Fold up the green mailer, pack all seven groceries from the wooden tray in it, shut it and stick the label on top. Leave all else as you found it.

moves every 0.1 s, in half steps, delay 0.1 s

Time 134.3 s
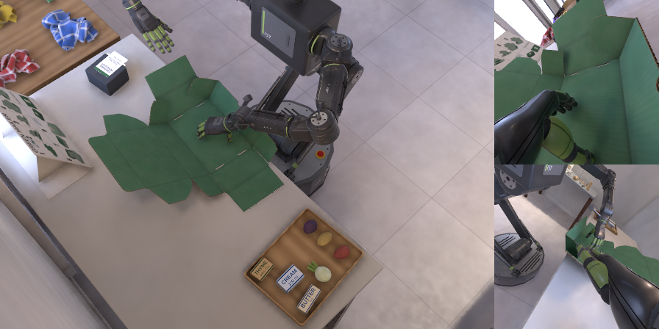C560 R419885613506600503569498428030t555604574i527645595m504654602r482645597l461621588e443825683 L479925528497600501593503465088t515505624i521402625m504401625r487401621l472402606e566849487

R504482499 L528498498
R504474501 L540498496
R504470501 L548498495
R504470499 L549498492
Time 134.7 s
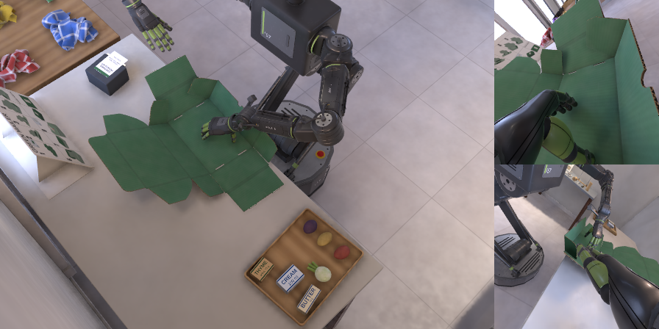C560 R419882613506600503569498428030t555604574i527645595m504654602r482645597l461621588e443824683 L484925527497600501593503465088t515505624i521402625m504401625r487401621l472402606e570849486

R502470500 L547498493
R500476500 L536500496
R500484500 L524500500
R502490500 L521498505
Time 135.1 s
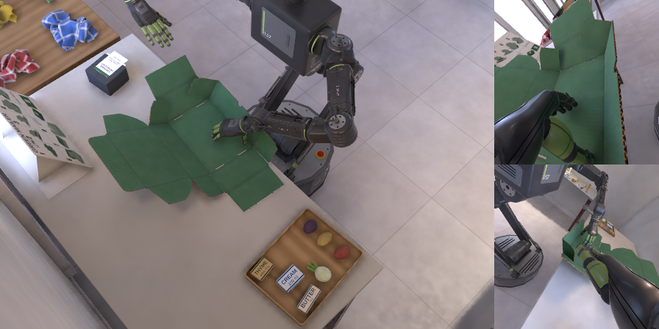C560 R419876613506600503569498427030t555604574i527645595m504654602r482645597l461621588e444822683 L493925526497600501593503465088t515505624i521402625m504401625r487401621l472402606e580850485

L520496509
L520498513
L520498513
L522500513
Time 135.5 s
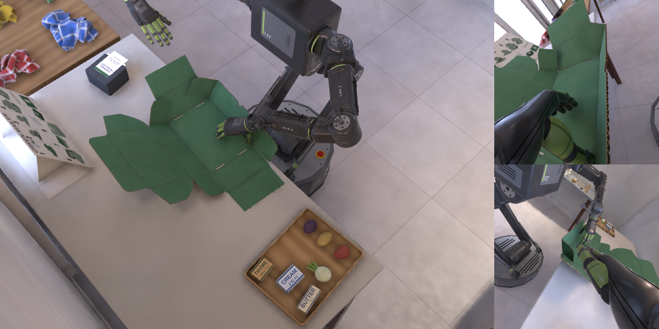C560 R419875613506600503569498428030t555604574i527645595m504654602r482645597l461621588e444822683 L497925528497600501593503465088t514505624i521402625m504401625r487401621l472402606e583850485

L522500513
L523500515t502501501
L522498513
R502498502 L522500511e512498500
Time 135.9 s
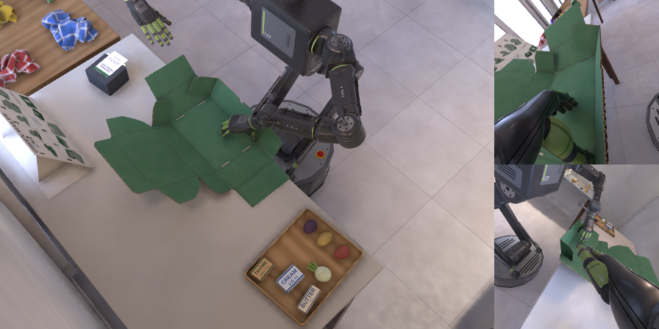C560 R419875613506600503569498427030t555604574i527645595m504654602r482645597l461621588e444822683 L501925531497600501593503464088t514505624i521402625m504401625r487401621l472402606e586851485

L520500511t502500500
L513498508
Lt502501499
Lt501501499
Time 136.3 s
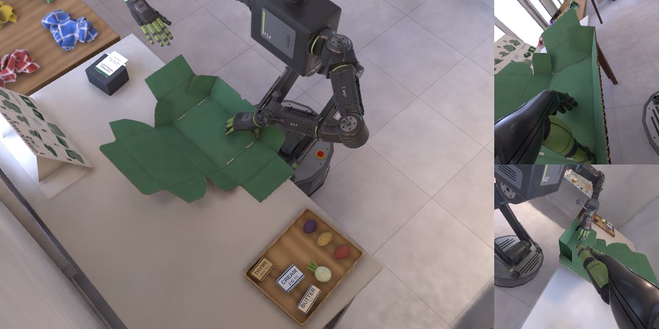C560 R419875613506600503569498428030t555604574i527645595m504654602r482645597l461621588e444822683 L505925533497600501593503464088t515505625i521402625m504401625r487401621l472402606e589851485

Lt500500499
hold
hold
Rt503498501i500499502l500500499 Lt499500500
Rt519481512i498490511m500493507r500498503
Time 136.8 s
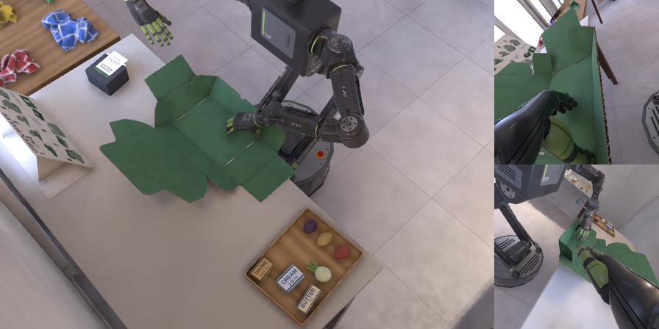C560 R419875613506600503569498427030t555604574i527645595m504654602r482645597l461621588e444822683 L505925533497600501593503465088t516505624i521402625m504401625r487401621l472402606e589851485

Rt522452530i496478520m500481515r502489511l501500500
Rt501424545i495469524m500466520r503479517l505496505
Rt457408541i496470519m500466516r504473518l508490509
Rt441427523m500475509r503480512l509488510
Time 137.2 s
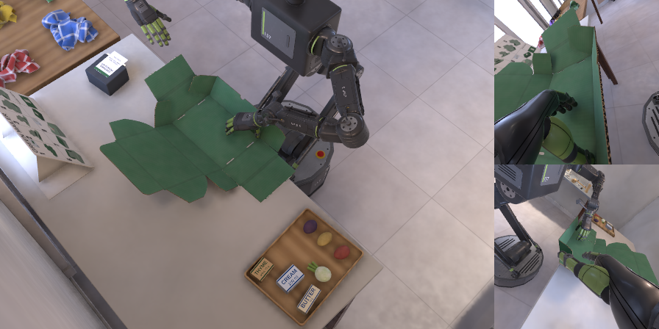C560 R419875613506600503569498428052t577563601i523626614m504635617r484635607l463618591e444822683 L504925533497600501593503465088t515505624i521402625m504401625r487401621l472402606e589851485

Rt456455505m500484503r502483508l506491507
Rt481480497r501489504l503495504
Rt491492497l501497502
Rt494497499
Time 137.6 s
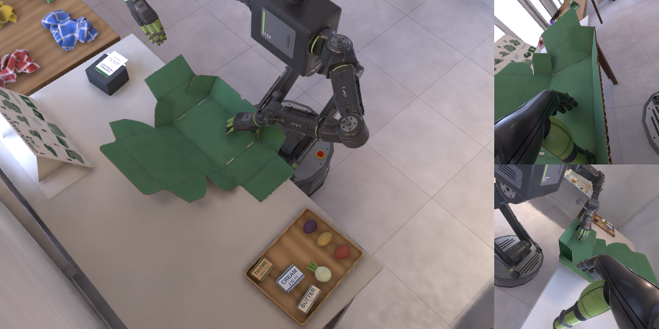C560 R419875613506600503569498428096t521490624i521606624m504607625r487610621l471606601e444822683 L504925533497600501593503465088t515505624i521402625m504401625r487401621l472402606e589851485

R502498502500502500500
R501498506500504500500
R500500510502506502500
R500502514502510502500e506502515
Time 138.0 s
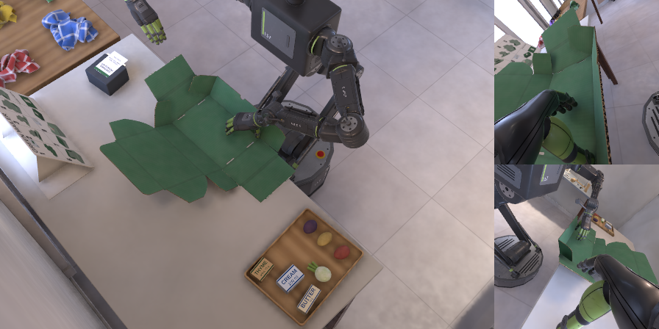C560 R419875613506600503568498426096t515487623i521606624m504606625r487607621l471604602e444823684 L504925533497600501593503465088t515505624i521402625m504401625r487401621l472402606e589851485

R499504518502512502500
R499506518502514500500
R499508518502518500500
R499510518500520500500
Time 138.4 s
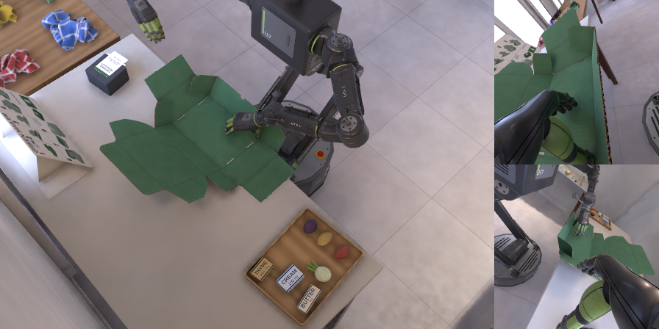C560 R418877617506600504561500421096t515487623i521606624m504606625r487607621l472604602e446825688 L504925533497600501593503465088t515505624i521402625m504401625r487401621l472402606e589851485

R500512516500520500500
R502516512500520498500e510534525
R505518505499520496500e509536521
R506520497499520496500e507546519
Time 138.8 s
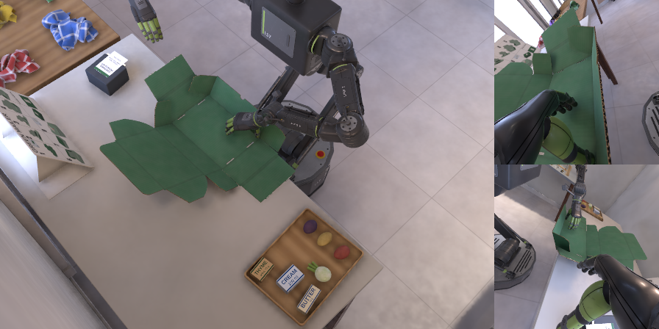C560 R418880620507600503548499412096t515487623i521606624m504606625r487607621l472604602e448832694 L504925533497600501593503465088t515505624i521402625m504401625r487401621l472402606e589851485

R508520489497518496500e502554514
R511520478497518496500e500554510
R513520466497516496500e494556499
R515516455495514497500e489558492
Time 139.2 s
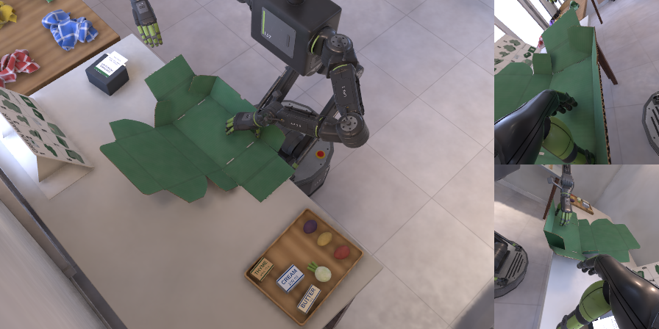C560 R419885618511599500535496406096t515487623i521606624m504606625r487607621l472604602e449843697 L505925533497600501593503465088t515505624i521402625m504401625r487401621l472402606e589851485

R518512445493512497500e485558484 Le500500498
R520502434492510499500e480552475
R525498429496508499500e477544467
R533496428499508496500e474536462
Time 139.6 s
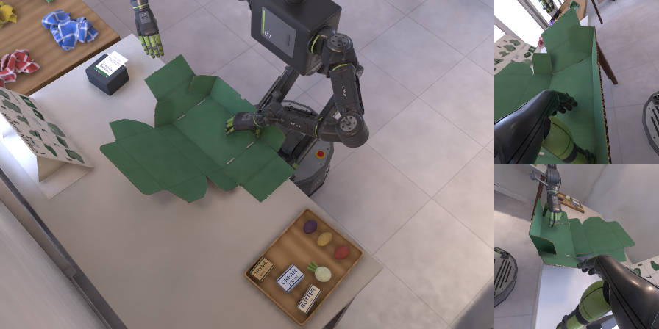C560 R423888606513599495526492404096t515487623i521606624m504606625r487607621l472604602e445856693 L504925533497600501593503465088t515505624i521402625m504401625r487401621l472402606e588851485

R539492427499506496500e473524458
R544490428501506496500e473518454
R546484430e472510452
R548482432500504500500e472502450
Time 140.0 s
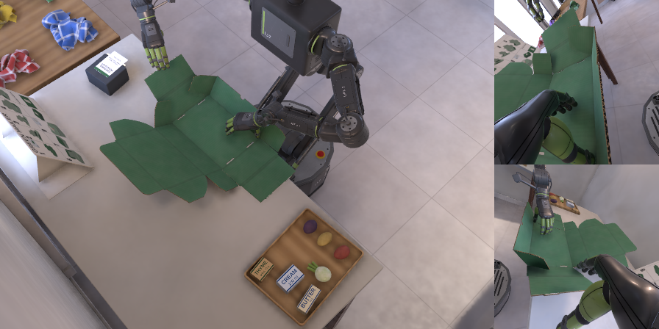C560 R431887591516599495521492403096t515487623i521606624m504606625r487607621l472604602e439862684 L504925533497600501593503465088t515505624i521402625m504401625r487401621l472402606e588851485

R549478436501502504500e474496447
R549476440503502506500e474488447
R548476446501502506500e478482449
R545476452501502506500e481480454
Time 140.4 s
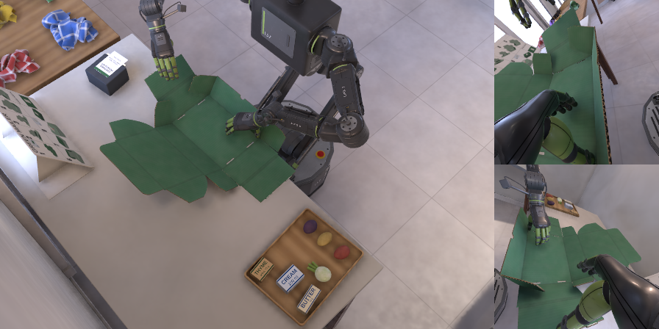C560 R440883576514599496519494402096t515487623i521606624m504606625r487607621l472604602e433861672 L504925533497600501593503465088t515505624i521402625m504401625r487401621l472402606e588851485

R542476459501502508500e483474456
R539480464501502508500e486474460
R536480468499502508500e489472465
R531482475499502508500e491474471
